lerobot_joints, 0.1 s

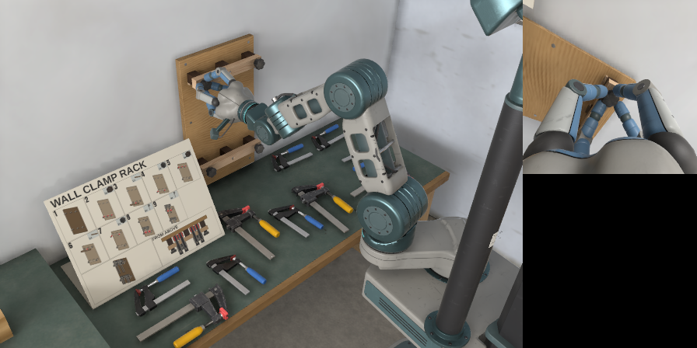R joints -58 44 19 118 10 -47 23, 741 241 413, 99 12 -1, 4 -26 96, 24, tips 0 -19 156, 21 0 158, 0 24 156, -22 0 157. Torso joints 557. Base. Camera -403 855 1119, 65 -45 -61, -57 -82 0
{"j1.pos": -58.0, "j2.pos": 44.2, "j3.pos": 19.5, "j4.pos": 118.3, "j5.pos": 10.3, "j6.pos": -46.9, "j7.pos": 23.0, "grip.pos": 15, "thumb_x.pos": 0.0, "thumb_y.pos": -18.9, "thumb_z.pos": 156.5, "index_x.pos": 20.6, "index_y.pos": 0.0, "index_z.pos": 157.8, "middle_x.pos": 0.0, "middle_y.pos": 23.8, "middle_z.pos": 156.3, "ring_x.pos": -21.6, "ring_y.pos": 0.0, "ring_z.pos": 157.4, "t1.pos": 556.9, "forward.pos": 0.0, "left.pos": 0.0, "turn_left.pos": 0.0}

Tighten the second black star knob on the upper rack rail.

{"j1.pos": -60.2, "j2.pos": 48.3, "j3.pos": 19.8, "j4.pos": 117.2, "j5.pos": 7.4, "j6.pos": -47.0, "j7.pos": 43.4, "grip.pos": 6, "thumb_x.pos": 0.0, "thumb_y.pos": -8.5, "thumb_z.pos": 151.5, "index_x.pos": 0.6, "index_y.pos": 0.0, "index_z.pos": 147.8, "middle_x.pos": 2.0, "middle_y.pos": 9.9, "middle_z.pos": 150.3, "ring_x.pos": -3.1, "ring_y.pos": 0.0, "ring_z.pos": 148.4, "t1.pos": 557.4, "forward.pos": 0.0, "left.pos": 0.0, "turn_left.pos": 0.0}
